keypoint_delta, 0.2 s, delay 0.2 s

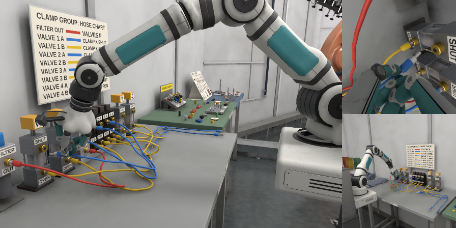R -295 268 705, -37 91 19, 9 -16 98, 15, tips 0 -10 147, -20 6 93, 16 22 147, -5 8 147, 12 4 124. Base. Camera 393, 0 22 98, 100 -1 0

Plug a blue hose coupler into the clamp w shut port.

R496495496500497513500504484t500504498i500500500m500500500r502497498l500500500 B500500500
